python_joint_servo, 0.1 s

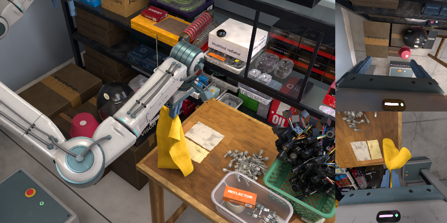R joints 15 65 91 74 -107 93, 478 -597 255, -5 15 -99, -100 -1 4, 5. L joints 48 0 68 0 -116 0, 725 239 206, 0 0 -100, 0 -100 0, 110. Torso joints 757. Camera -96 -1052 977, 55 46 -70, 64 -77 -1
right.servo_j([0.263, 1.138, 1.582, 1.299, -1.876, 1.624])
right.gripper.move(0.005)
left.servo_j([0.841, 0.001, 1.180, 0.000, -2.018, -0.001])
left.gripper.move(0.110)
torso.move(0.757)

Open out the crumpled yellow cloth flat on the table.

right.servo_j([0.244, 1.230, 1.611, 1.422, -1.878, 1.660])
right.gripper.move(0.000)
left.servo_j([0.841, 0.001, 1.178, 0.000, -2.016, -0.001])
